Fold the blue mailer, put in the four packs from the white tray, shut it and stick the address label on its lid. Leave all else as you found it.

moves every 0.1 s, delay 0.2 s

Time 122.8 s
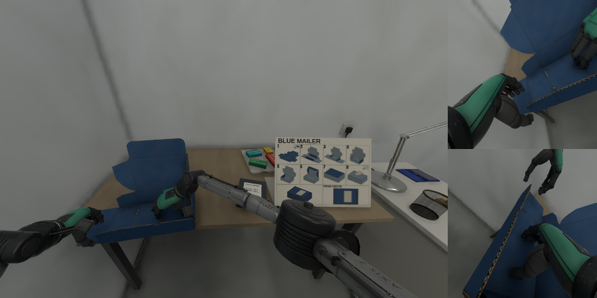C530 R447635346496599516401498486076t515501624i521592626m504592625r488593622l472594607e536574294 L396626323502599517530516406056t515489624i521418626m504418625r487417622l472415609e404606212

L511500542496502502500
L519499539495505503500
L529500530495507502500
L535501521495508502500t502498500
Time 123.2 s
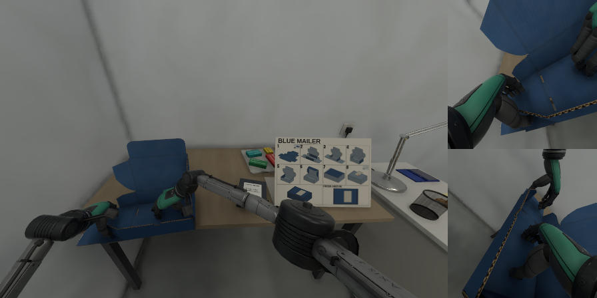C530 R447635346497599515401499486076t515501624i521592625m504592625r488593622l472594607e536574294 L400630336500599513528512405057t514490624i521418626m504418625r487417622l472415609e405606228

Rt502509501 L536502509495507501500
L534504499496506500500
L529505490497503499500
L524507486498501499500
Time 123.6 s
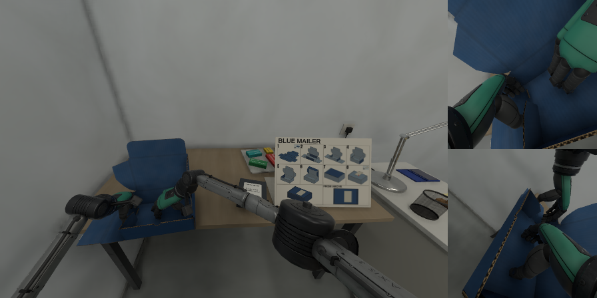C530 R447635346497599515401499486076t515501624i521592625m504592625r488593622l472594607e536573294 L413630342498600506518506402056t515488624i521418626m504418625r487417622l472415609e408606235

Rt502509501 L515506490498500499500
L506504497
Lt502503500
L498502502t502505500
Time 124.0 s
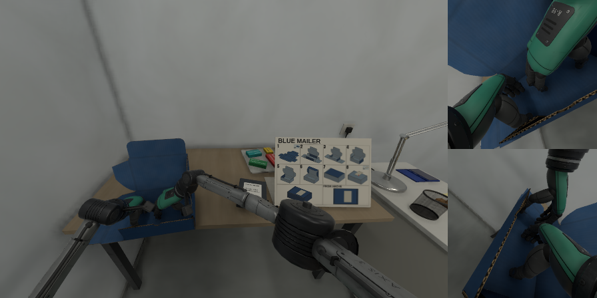C530 R447635346497599515401499486076t515501624i521592625m504592625r488593622l472594607e536573294 L422631337499600504516504401052t514485624i521418626m504418625r487417622l472415609e410608233

Rt502510501 L483501509500500498500t503505500
L463499518500500497500t503506500
L446498516500502495500t501505500
L442499506499504493500t499502500
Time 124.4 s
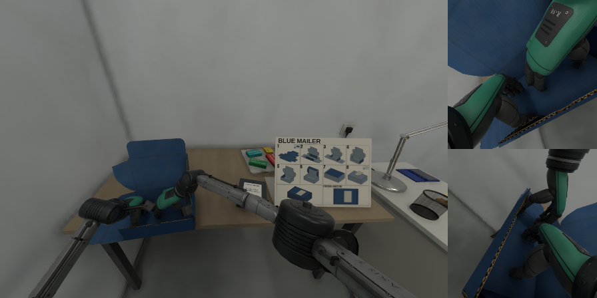C530 R447635346497599515401499486076t515501624i521593625m504592625r488593622l472594607e535573294 L418631339501600504516503401055t516488624i521418626m504418625r487417622l472415609e408606235

L441500496497505492500t498499500
L442499492497506492500
L447501502497507492500t499498500
L456505517497507492500
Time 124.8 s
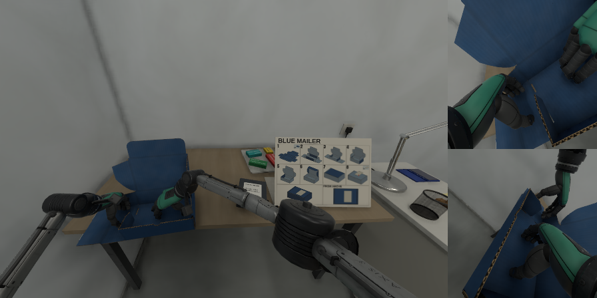C530 R447635346497599515401499486076t515501625i521593625m504592625r488593622l472594607e536573294 L397630340510599501510500401058t516490624i521418626m504418625r487417622l472415609e399600235

L470507534497507492500
Ri501504500 L484509542497506493500
L506507533498504496500
L525504514500502499500
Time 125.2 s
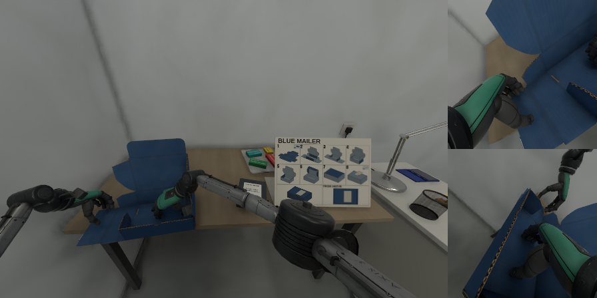C530 R447635346497599515401499486076t515501625i521593625m504592625r488593622l472594607e536573294 L382631347521598495500495400056t515489624i521418626m504418625r487417622l472415609e397591250

Ri500504500 L531501490502500501500
L526499473503498503500
L526499469504495505500
Ri500503500 L534500475505493507500
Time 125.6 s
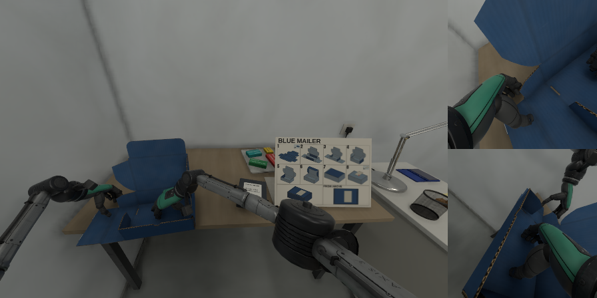C530 R447635346497599515401499486076t515501625i521593625m504592625r488593622l472594607e535573294 L390631349523597496497496400056t515489624i521418626m504418625r487417622l472415609e399596245

Rt502510500 L541500488506492509500e514521470
L544501500507492510500i501501499
L539504512507493509500
L532508520506494507500
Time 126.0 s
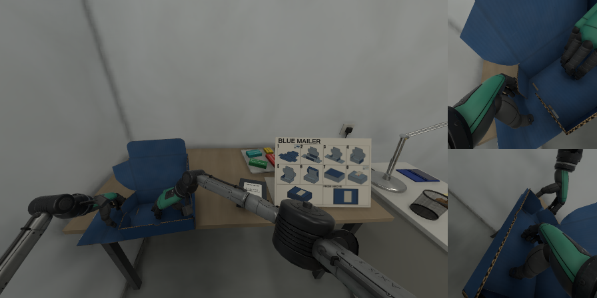C530 R447635346497599515401499486076t515501624i521592626m504592625r488593622l472594607e536574294 L404629340511599506507505400056t515489624i520418626m504418625r487417622l472415609e403604232

L524511524505495506500i501499500
L520512525505496506500
Rt502511501 L513510518504497505500i501498501
L506506510i500499500
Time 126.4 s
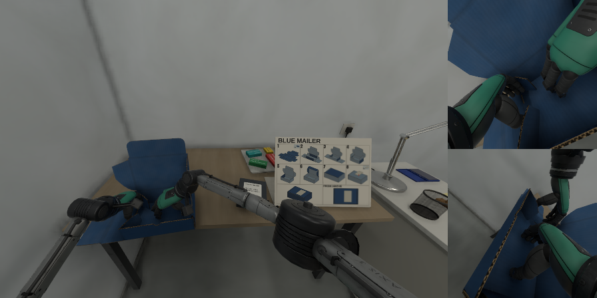C530 R447635346496599515401498486076t515501624i521593626m504592625r488593622l472594607e536574294 L416631347500599515515515402056t515489624i521419625m504418625r487417622l472415609e411608236

Lm501498500
Ri502501500 L499503503499501499500m501497500
Ri503501500 L489499493496503496500m502497500
L475493479492506493500t501501500i500499500m502495500r500499500l500499500
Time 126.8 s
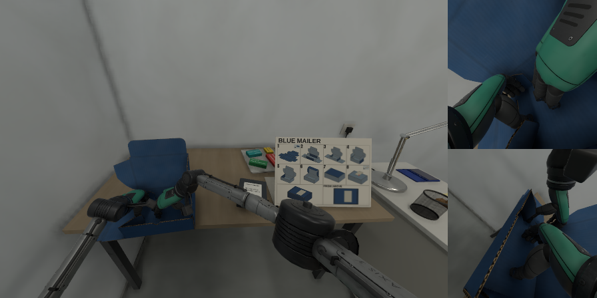C530 R447635347497599516401499487076t515502624i519593625m504592625r488593622l472594607e536573294 L418633350497598518517518403055t514489624i521418625m503420625r487417622l472415609e413608236

Ri503500500 L459490473491508491500t501503500i500497500m501494500r500497500
R502517499t502510501 L451491475492508490500t500502500i500498500m500498500r500498500l500499500
Ri503499500 L450492475498504494500t500507500i500494500m499495500r500494500l501497500
L455492471504499500500t500502500i500499500m499500500r500498500l501499500
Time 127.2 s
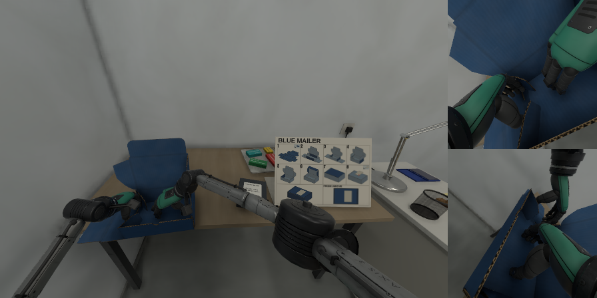C530 R447635346497599516401499487076t515502624i520594625m504592625r488593622l472594607e536573294 L408630341507599510510509401060t515490624i521416625m505414625r487415622l472414609e403604231

Rt502510501 L468497460507498504500t500506500i500494500m499495500r500494500l500494499
Rt501510502i503499501 L481503450506498505500t500501500i500499500m500499500r500499500l500500501e504501439
Ri503498501 L489509445505499505500t500507500i500493500m500494500r500494500l500495499e512500435
L491511444504500505500t500502500i500499500m500499500r500499500l500499500e518497435
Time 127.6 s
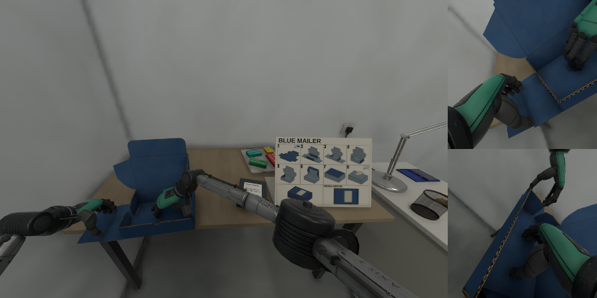C530 R447635346497599516401499487076t515502624i520594625m504592625r488593622l472594607e536573294 L393627327507599515510515402069t515495624i521411625m504411625r487411622l473409609e399602211

Rt501506501 L490510444504500505500t500506500i500494500m500494500r500494500l500493497
Ri501496500m500499500 L490509445504500505500t500510500i499491500m500491500r500490500l499491496
Rt500512500i500493501m500497500 L493506461502499504500t500514498m500485499r500485499l500490495
Rt501520500i500489501m500495500 L497504483t500516495i500484495m500483496r500483496l499484490
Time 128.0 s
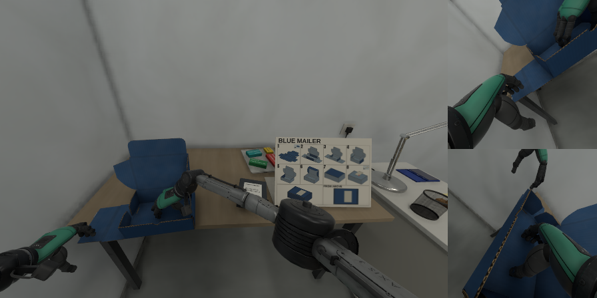C530 R447635346497599516401499487076t515501625i520593625m504592625r488593622l472594607e536573294 L389629304500597523509523403079t515500624i522406625m504406625r487406622l473407608e408599186

L499503499499500500500t500516493i500482492m500482493r500484493l499483488
Rt502517500i502490501m500498500 Lt497517490i500480488m500482489r500486492l498481485
Rt502514500i502492500m500501500 Lt497514492i500486491m500488492
Rt501511500i502493500 Lt500508494r500491494
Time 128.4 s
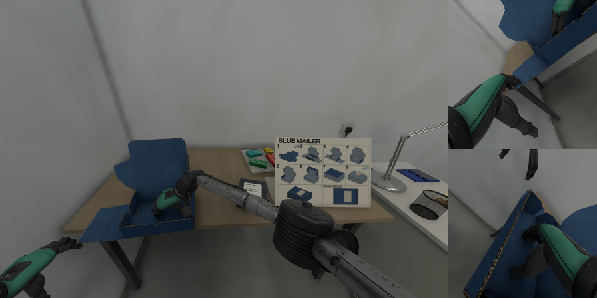C530 R447635346497599516401499487074t514501625i519593625m504587625r488593622l472594607e536573294 L388630297497597524509525403096t515520619i521387620m504385621r487386617l472391599e410598181

Rt501510500i502494500m500502500 Lm500498498
Rt501507501i502496501m500502500 L497511500501501500500t502505495i500495496m500495496r500493494l499496495
Rt501506501i502497501m500502500 L492532495503503500500
Rt501505501i502498501m500502500 L488551493505504500500t500504496i500496496m500495496r500496496l499496495
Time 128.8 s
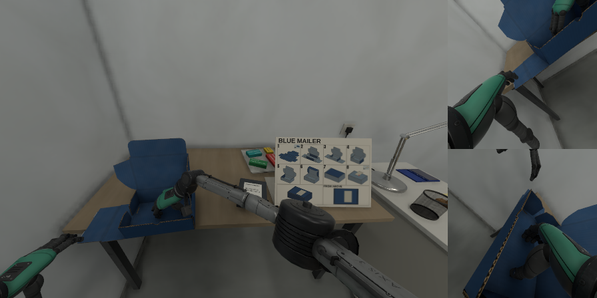C530 R447635346497599516401499487075t514500624i519592625m504589625r488593622l472594607e536573294 L388630297497597524509524403096t514531612i521376612m504376614r487375610l471380590e410598181

Rt501504500 L487558495505503500500t500503497i500497497m500497497r500496497
L490550504503502500500
Rt501503500i502499500m500501500 L494532517l499497496
L496513526l499497496
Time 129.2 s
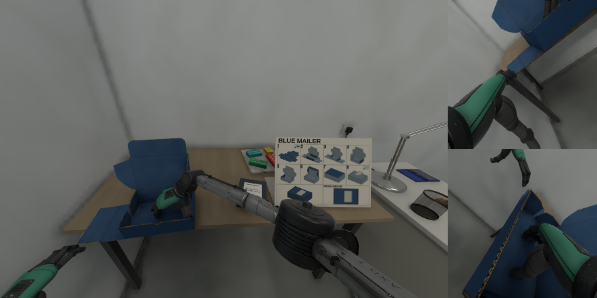C530 R447635346497599516401499487076t514500624i519592625m504591625r488593622l472594607e536574294 L384649294499595530504530405096t515535607i521371608m504370609r487370605l471379588e409596180

L498500527500499500500
L501489523501497498500l499497496
L507478519503493495500l499497496
Rt501503501 L512471516504490491500t500499501r500504503l500499499
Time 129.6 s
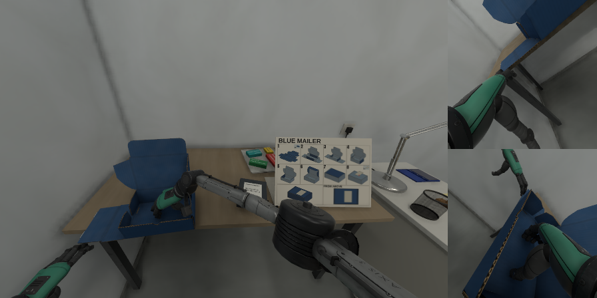C530 R447635346497599516401499487077t514500624i519592625m504591625r488593622l472594607e536573294 L383654303499595531504531405096t515536607i521370607m504370608r487369605l470378587e408601188

L515470516504488488500t500495504i500503502m500501501
Ri503499501 L517472518503488487500t500488508i500507505m500504502r500506505l501502503
L519475520501488487500t501479512i499512507m500507503l501503503
L520474520499489487500t501479511i500511506m500507503r500504503l501503503
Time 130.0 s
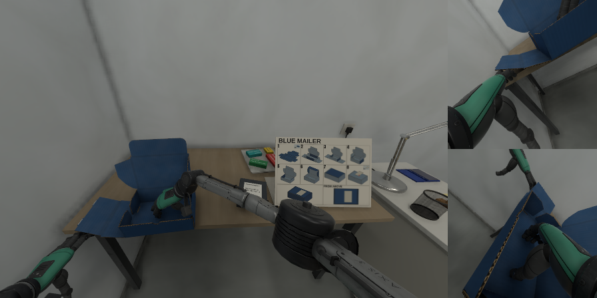C530 R447635346497599516401499487077t514500624i518592624m504591625r488593622l472594607e536573294 L388643309506593537521535409096t515534609i521372608m504371609r487372607l470377586e417607191

L519472521497492487500t501476510i500512505m500508503r500503502l501502502
L517471520494495488500t500487505i501506502m500504502r500503502l501502502
L515471518492498489500t501485505i500507503m500505503r500503502l501502502
L515472516491498492500t500495501i501502501m500502502r500503503l500503503e494505533
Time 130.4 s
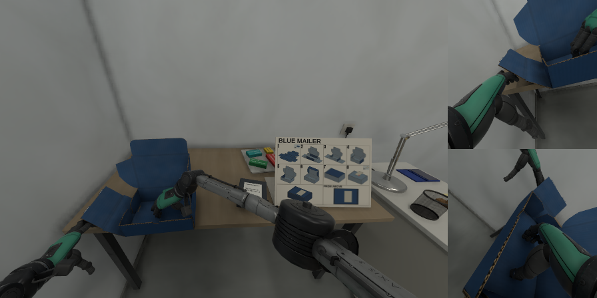C530 R447635346497599516401499487077t514500624i518592625m504591625r488593622l472594607e536573294 L396632316518591537539528412096t516508622i520387616m504380613r487377611l471381590e423612201

L516474515492497496500t500488502i500506503m500505503r500504503l500503503
L517480514496494500500t500495500i500504503m500505504r500505504l500504504
L517489513502491505500t501488500i500508504m500507504r500505503l500505504e511504507
L517497512508489508500t500496499i500505503m500506504r500506504l500506504e515503493
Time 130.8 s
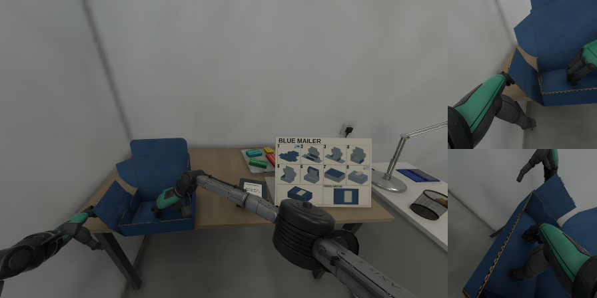C530 R447635346497599516401499487077t514500624i518592625m504591625r488593622l472594607e536573294 L403621321525592529545515412092t516496625i520393619m504384616r487381614l471384593e422614212

L516500511511488509500t500488499i500509503m500507503r500506503l500505504e514502486
L515500510511492508500t500490501i500512505m500512506r500508505l500507505e510501486
L513499509510501507500t500484501i500515506m500512506r500510503l500508506
L510499508508509506500t499523499i501498501m500508503r500513502l501510506
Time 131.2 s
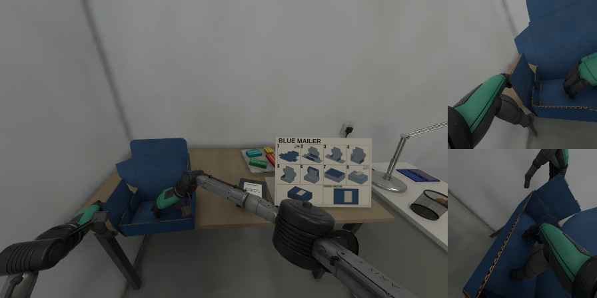C530 R447635346497599516401499487077t514500624i518592625m504591625r488593622l472594607e536573294 L409618325510590542556530422074t516485625i520401623m504393621r487388619l471390598e427615209

L508499507506515505500t500526498i502495499r500509501
L507499508504518504500t501529497i502492498r500505500
L506499507502519504500t500509498l500502501
L506499506499519504500t500500499i502497499r500501500
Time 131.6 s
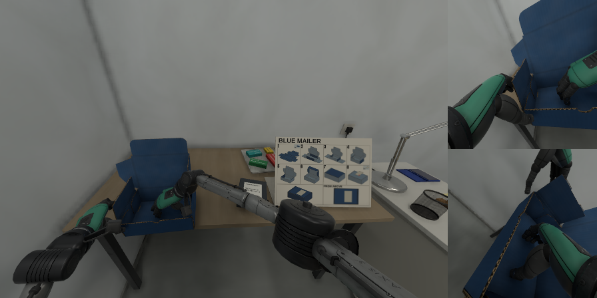C530 R447635346497599516401499487077t514500624i518592625m504591625r488593622l472594607e536573294 L413617328509586550542542420083t515501625i520403626m504403625r487401622l472401605e420612205

L507500506497519504500t500496500
L508500507493518504500i503499500
L508502508489516503500i503501500
L507503507485513503500i503502501
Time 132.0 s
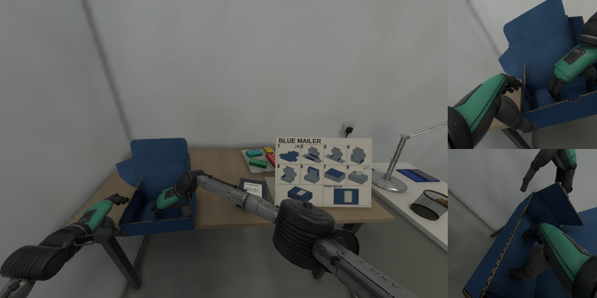C530 R447635346497599516401499487077t514499624i518592625m504591625r488593622l472594607e536573294 L416616330516588545519542411088t515504624i520400624m504403625r487402622l472402606e404605207

L505504507483510504500i503503501
L504504506482507504500i503503501
L502504506481505504500i502504501m500500501
L501504505483503504500i500502500
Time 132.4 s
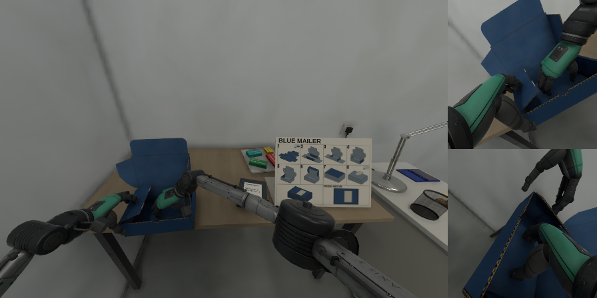C530 R447635346497599516401499487077t514499624i518592625m504591625r488593622l472594607e536573294 L418617331517595524502524403087t515504624i522401625m504403625r487402622l472402606e394598218

Li498501500
Li498499500
Lm501500501
hold
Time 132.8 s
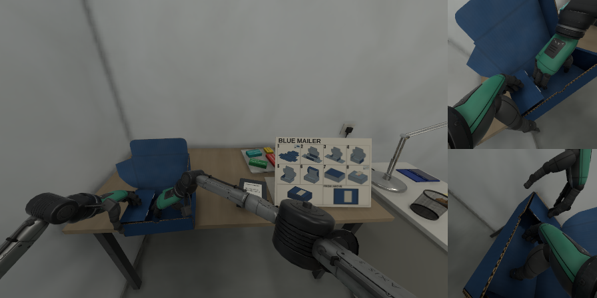C530 R447635346497599516401499487077t513500624i518592625m504591625r488593622l472594607e536573294 L419617331514599507498507400086t515504624i522403625m503402625r487402622l472402606e392596226

L499503504498500499500
R505518500 L499501511493499501500
R507520500 L499499519489497503500
Re503505499 L499498527488492505500m500499500
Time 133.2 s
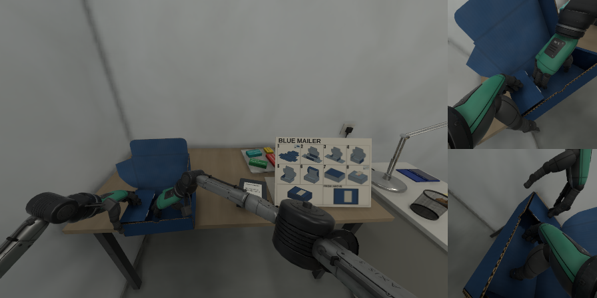C530 R447635346497599516401499487077t513500624i518592625m504591625r488593622l472594607e536573294 L419617332514599506498506400086t515504624i521402626m504403626r487402622l472402606e392595229

L499499531490488505500
L499500529495486505500m499497500
L499502525501487505500
L499504518508489504500m499495500
